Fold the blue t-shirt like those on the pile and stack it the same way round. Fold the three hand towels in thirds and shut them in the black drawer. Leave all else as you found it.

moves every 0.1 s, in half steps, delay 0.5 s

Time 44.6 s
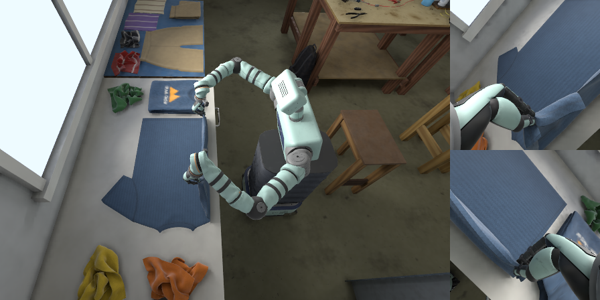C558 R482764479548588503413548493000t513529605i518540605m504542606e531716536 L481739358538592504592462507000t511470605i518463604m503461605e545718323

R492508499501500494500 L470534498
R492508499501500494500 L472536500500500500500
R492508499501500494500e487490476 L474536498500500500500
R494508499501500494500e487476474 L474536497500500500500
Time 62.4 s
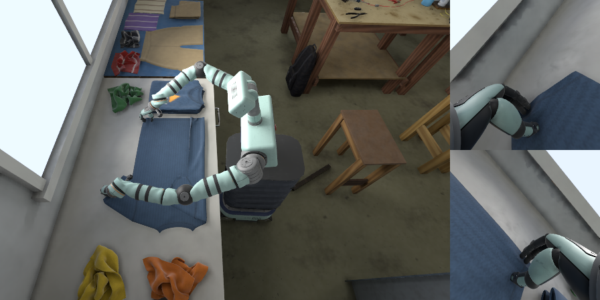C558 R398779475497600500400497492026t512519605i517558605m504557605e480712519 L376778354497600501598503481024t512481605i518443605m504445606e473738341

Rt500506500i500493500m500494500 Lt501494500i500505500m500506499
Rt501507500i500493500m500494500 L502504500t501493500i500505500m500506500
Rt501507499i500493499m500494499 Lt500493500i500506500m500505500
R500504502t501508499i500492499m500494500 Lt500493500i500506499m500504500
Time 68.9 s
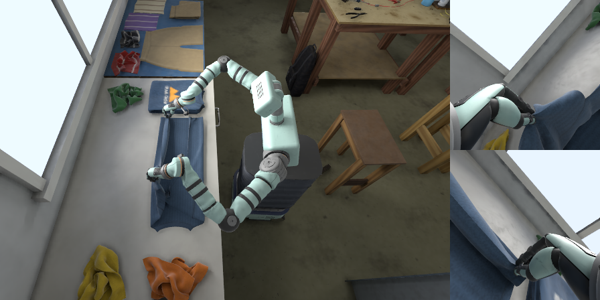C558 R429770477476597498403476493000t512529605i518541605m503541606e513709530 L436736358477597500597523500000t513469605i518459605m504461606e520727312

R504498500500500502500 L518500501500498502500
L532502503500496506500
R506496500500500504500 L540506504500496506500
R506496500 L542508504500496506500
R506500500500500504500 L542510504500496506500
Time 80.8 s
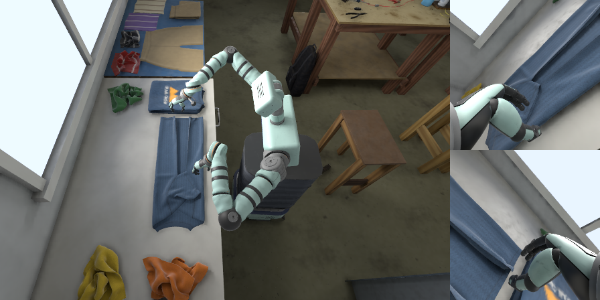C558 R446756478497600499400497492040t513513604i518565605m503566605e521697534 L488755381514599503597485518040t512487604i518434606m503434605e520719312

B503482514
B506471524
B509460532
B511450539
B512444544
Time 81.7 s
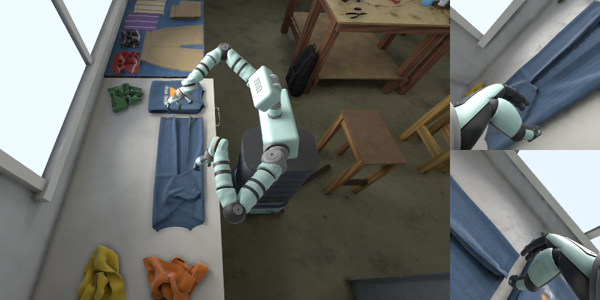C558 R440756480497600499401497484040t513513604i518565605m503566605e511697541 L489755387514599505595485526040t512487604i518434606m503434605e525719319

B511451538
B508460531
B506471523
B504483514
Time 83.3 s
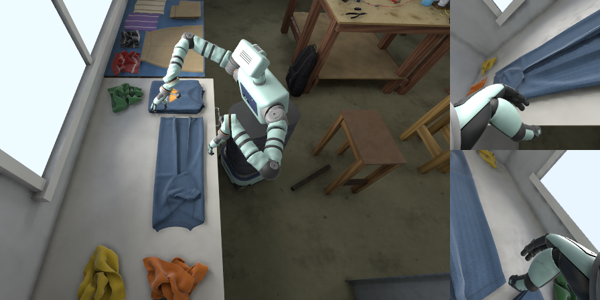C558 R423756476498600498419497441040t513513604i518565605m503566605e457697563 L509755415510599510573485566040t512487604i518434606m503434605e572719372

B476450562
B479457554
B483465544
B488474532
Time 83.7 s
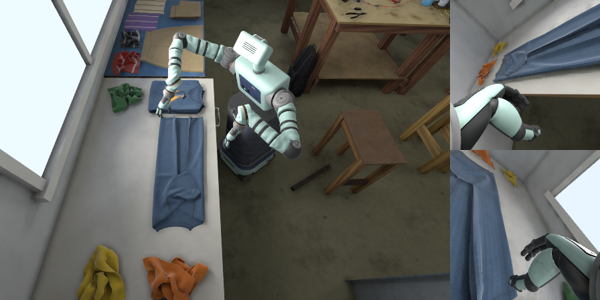C558 R430756470498600498432497426040t513513604i518565605m503566605e448697562 L527755427508599512559485579040t512487604i518434606m503434605e594719394

B492484520
hold
hold
hold
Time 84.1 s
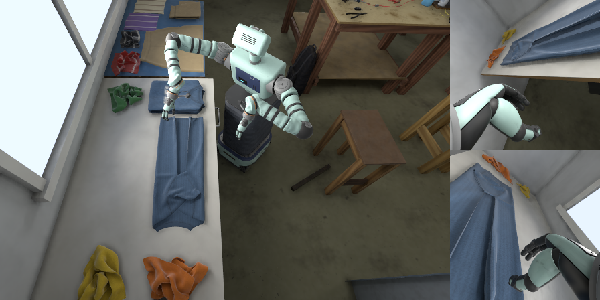C558 R437756466499600497447497415040t513513604i518565605m503566605e438697559 L540755442506599513543485589040t512487604i518434606m503434605e613719422

hold
R500496504500500500500
hold
hold
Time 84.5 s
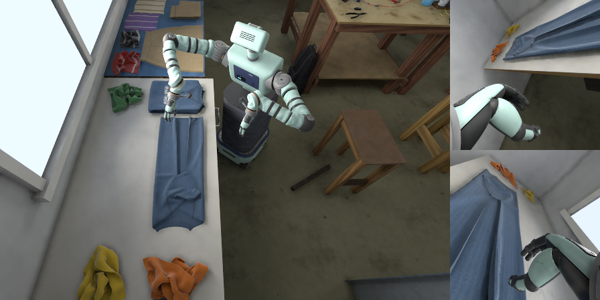C558 R439756465499600497451497413040t513513604i518565605m503566605e434697558 L543755446505599514539485591040t512487604i518434606m503434605e619719433

hold
hold
R505498501500502496500
R512502500498506489500
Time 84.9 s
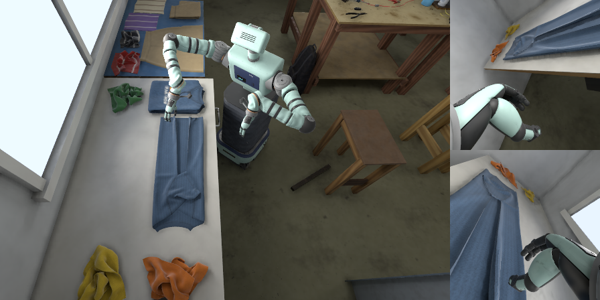C558 R439756465499600497451497413040t513513604i518565605m503566605e434697558 L543755446505599514539485591040t512487604i518434606m503434605e619719433

R522506498496510479500
R532508495496514467500
R542508493496520455500e498514489
R552508489497526445500e499516487
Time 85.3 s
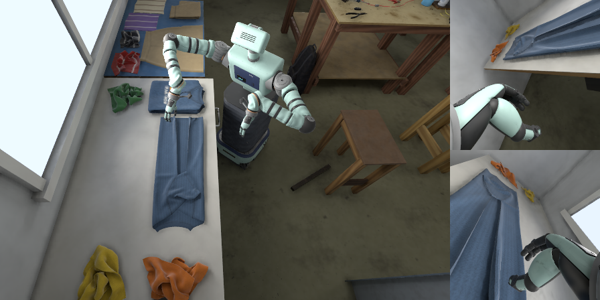C558 R440756465499600498451498413040t513513604i518565605m503566605e434697558 L543755446505599514539485591040t512487604i518434606m503434605e619719433

R562504486498532436500e496528486
R567498480498538424500e496532486
R568488477502544415500e496534486
R569476475506550405500e495538489
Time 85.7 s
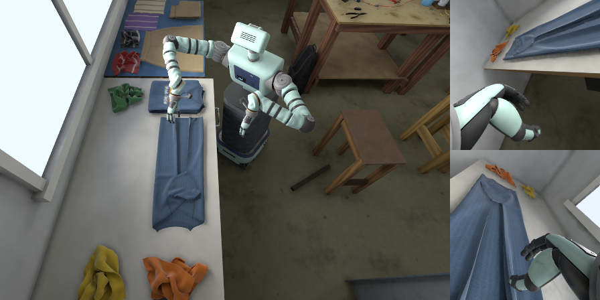C558 R446758464519598495443506418040t513513604i518565605m503566605e434699557 L543755446505599514539485591040t512487604i518434606m503434605e619719433

R563466469509556396500e495542489
R551450464514558388500e497544490
R537438461517560382500e497548490
R521432457521560377500e498546492
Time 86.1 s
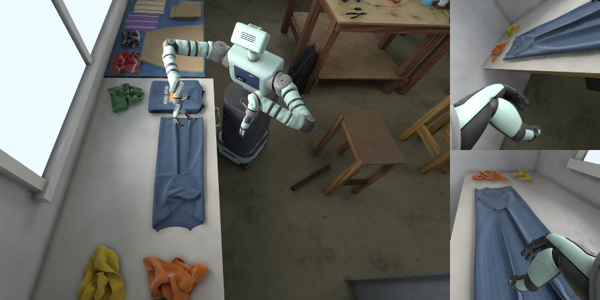C558 R463757458568571480436544437040t513513604i518565605m503566605e433705554 L543755446505599514539485591040t512487604i518434606m503434605e619719433

R500428458525560372500e499540494
R479428459529560370500e499536498
R463440462532558368500e499536498
R449456466537556365500e501536497
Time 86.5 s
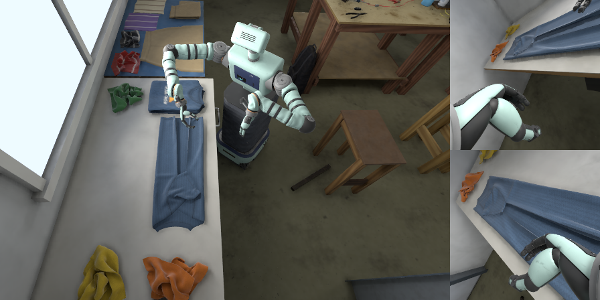C558 R474747450587515452465586464040t513513604i518566605m503566605e432711553 L543755446505599514539485591040t512487604i518434606m503434605e619719433

R438478472542552365500e501534497
R436500480544550365500
R438522491547548366500
R442536500548546368500
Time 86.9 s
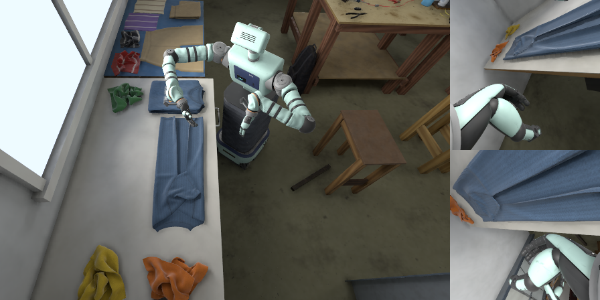C558 R471731439541462417544588482040t513513604i518566605m503566605e432718553 L543755446505599514539485591040t512487604i518434606m503434605e619719433

R445548513549548372500e501528506
R444552527549552381500e500530512
R440548544550554394500e499524517
R439540561549554412500e496518524
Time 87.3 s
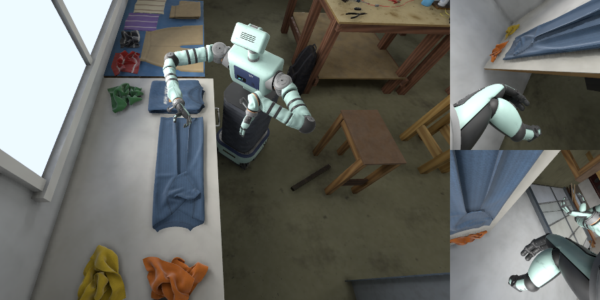C558 R452731432467496406594507467040t513513604i518566605m503566605e432726553 L543755446505599514539485591040t512487604i518434606m503434605e619719433

R443528572546550432500e495512526
R448518576542542449500e496508524
R455508579539536460500e496504524
R462502577534530468500e497504523
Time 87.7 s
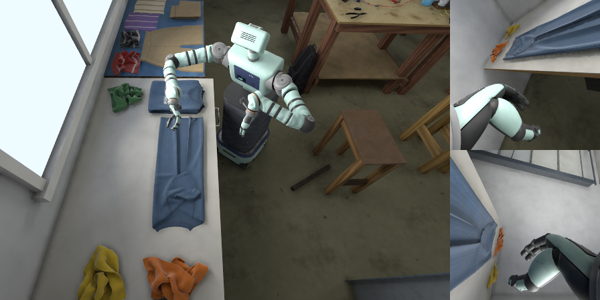C558 R439745439463564433552454428040t513513604i518566605m503566605e431731557 L543755446505599514539485591040t512487604i518434606m503434605e619719433

R471498572529524475500e498504520
R477496566526520482500e498502515
R483494560523516484500e498502513
R488492549519512489500e499498510
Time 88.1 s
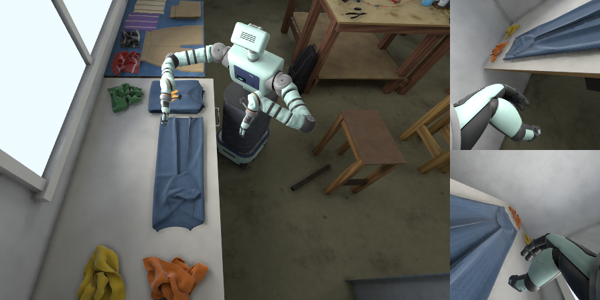C558 R429751456481593468506468405040t513513604i518566605m503566605e430733564 L543755446505599514539485591040t512487604i518434606m503434605e619719433

R491492538516510492500e500500504
R494492529510506494500e500502500
R499494517505504497500e501502497
R500496507
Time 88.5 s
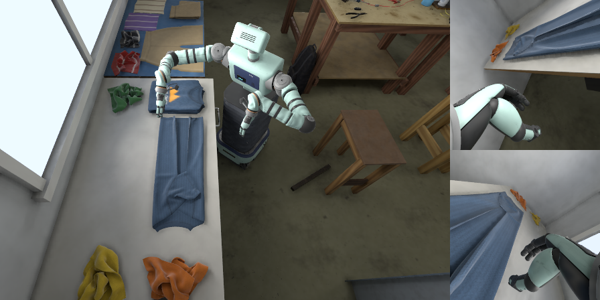C558 R424751471495599488486487402040t513513604i518566605m503566605e430733569 L543755446505599514539485591040t512487604i518434606m503434605e619719433

hold
hold
Rt500502500i500498500m500498500 L480496512498500501500t501498500i500502500m500502500
Rt500503500m500499500 L457496522497502502500t501496500i500503500m500501500
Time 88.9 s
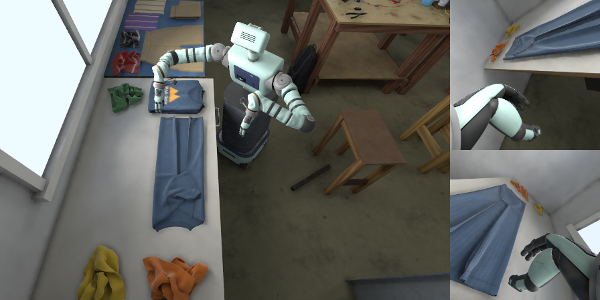C558 R423751477499600496481496402040t513513604i518566605m503566605e429733571 L543755446505599514539485591040t512487604i518434606m503434605e619719433

Rt501515498i500491499m500496499 L446496526t501485498i500510498m501505499
R501500502t500501500i500499500m500499500 L444498527497502502500t500499500i500502500m500501500
R503500501t501511498i500492499m500495499 L445498529t501489498i500508498m500505499
R504500502t499496501i500502501m500499501 L443500530497502502500t500504501i500497501m500501501e423506500
R502502503i500502500 L442500531495502503500e422508503
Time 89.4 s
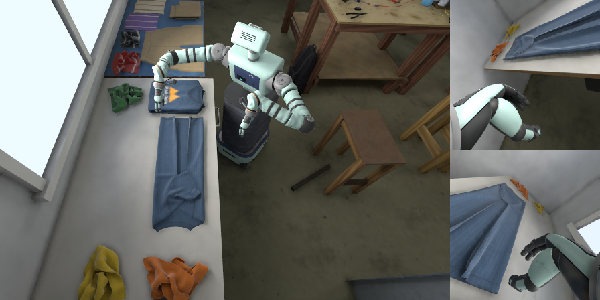C558 R423750478499600497480496402038t513514604i518565605m503565605e429733571 L540755447505599513539486591039t513486604i518435606m503435605e612719432

R502504503 L443498533t499506501m500499500e425506508
R502504503 L442498531497502502500
R504504502 L442500531495504503500
R503506501t500499500 L443500533496504505500
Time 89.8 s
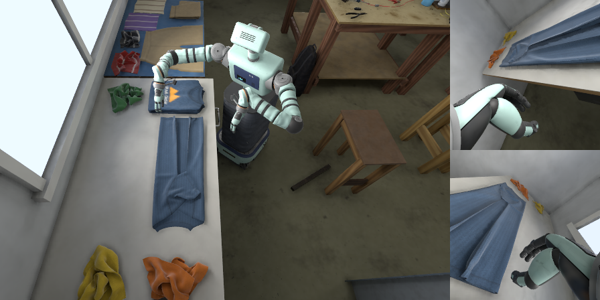C558 R423751478499600497480496402027t513521603i518560605m503562605e429733571 L529755452505599511540488591027t513479604i518441605m503438605e600718431

R501508502 L444500532498502504500
R501510502 L446502531497502502500e439514523
R503512501 L449502531495502503500e442518524
R503512501 L450502533496502505500
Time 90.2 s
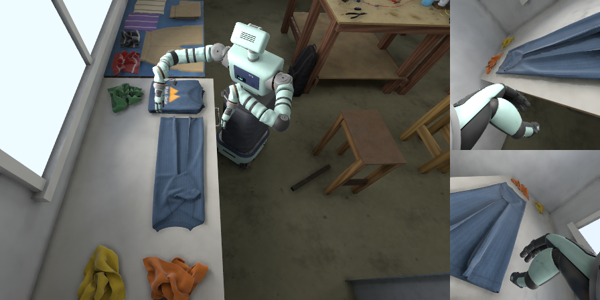C558 R423753478499600497480496402031t513518604i518561605m503562606e430734572 L515755459504600508542491590031t513482604i518438606m503438605e583717433

R504512502 L451502535496504505500
R504512502 L453502534
R503514501 L455506530495502503500
R503516501 L455510530e455524534
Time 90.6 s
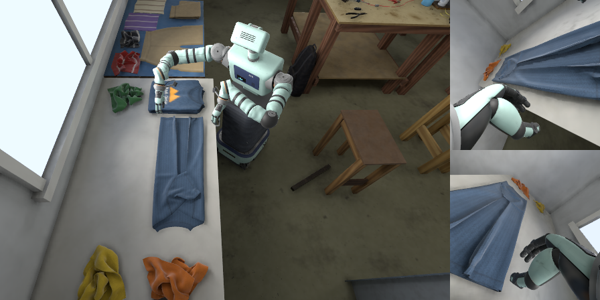C558 R422755478499600497480496402032t512517604i518562605m503562606e430735572 L502756465503600505544494590032t513483604i518438606m503438605e569717437

R503520501 L456516531498500504500e458530535
R501526502 L460528531496498505500e461532536
R501530502 L465538531496496505500e462536535
R503534501 L475542525e474540527
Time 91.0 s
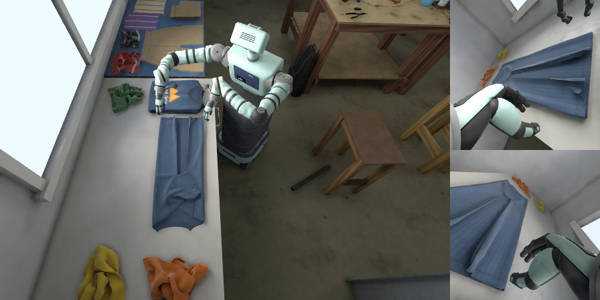C558 R423759478499600496480496402032t512517604i518562605m503562606e430737573 L490758472501600502545498589032t513483604i518438606m503438605e557718444

R504538502 L489544516498498501500e486540520
R504540502 L498544508
R503540505 L500542504499500503500
R504524502 L501526502
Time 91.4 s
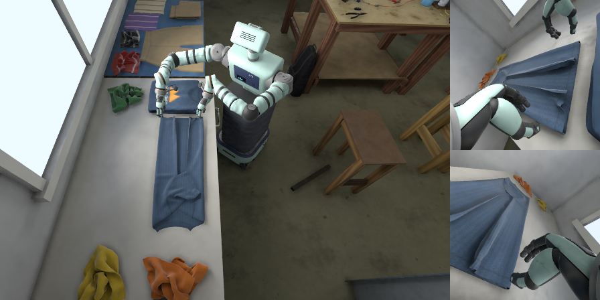C558 R422764479499600497480496402032t512517604i518562605m503562606e431740574 L480762479500600499545501589032t513483604i518438606m503438605e547722452

hold
hold
hold
hold
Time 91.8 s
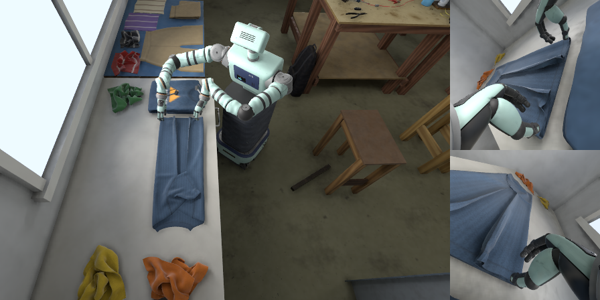C558 R422775479499600496480496402032t512517604i518562605m503562606e432746575 L476774483499600497543503590032t513483604i518438606m503438605e543731457

hold
L504496500
hold
L505496501
hold
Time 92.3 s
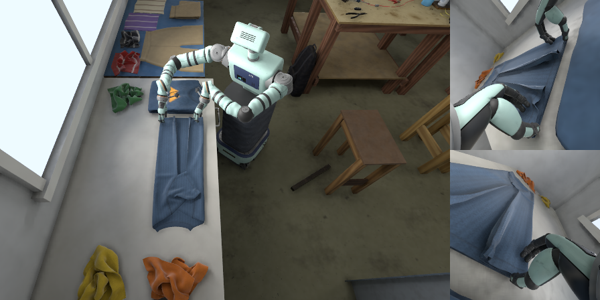C558 R422777479499600496480496402032t512517604i518562605m503562606e432746575 L476776483498600497543503590032t513483604i518438606m503438605e543732457

hold
L503498501
R504502500 L503502498
R505508497503498501500 L502506496
R507512496 L503506493
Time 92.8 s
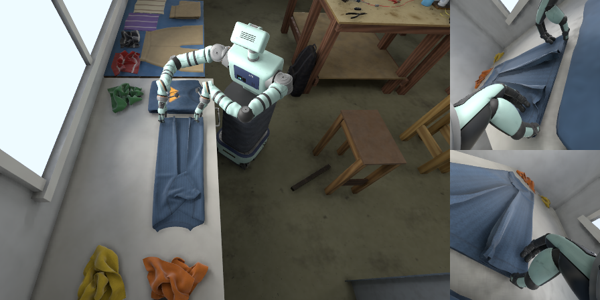C558 R422777479499600496480496402032t512517604i518562605m503562606e432746575 L476776483498600497543503590032t513483604i518438606m503438605e544732457

R507510496500500500500 L504506495500498500500
R505508497 L503506498
hold
R502506499i500500501 Lt500501500
R502504499t501500500 Li500500499
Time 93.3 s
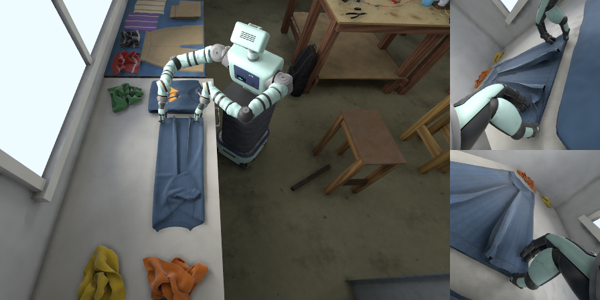C558 R423778479499600497481497402032t512517604i518562605m503562606e432747575 L476777482498600497543503590032t513483604i518438606m503438605e544733457

L502504499m500500501
Ri500501500
Ri500502500
R503504501
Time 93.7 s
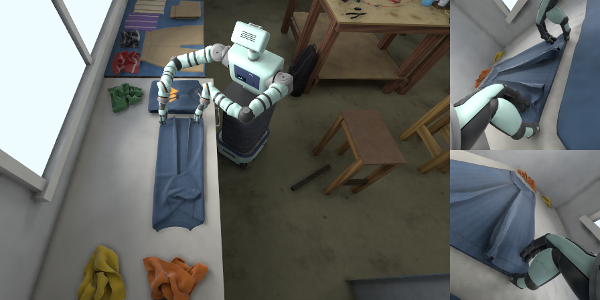C558 R423779478499600497481497402031t512517604i518561605m503561605e433748574 L476778482498600497542504590032t513482604i518438606m503438605e544733456

Rm501502500 Li499500501
Rt502500500i501502500
Rt502500501 L503502501m500499501
Rm500501501
Lt500501501
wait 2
Rt501499500i500501501 Li500499500
Rt501503500i500499501m500498501 Lt500497500i501503500m500503500
Rt500505500i500495500m500496500 Lt500494500i501506500m500505500
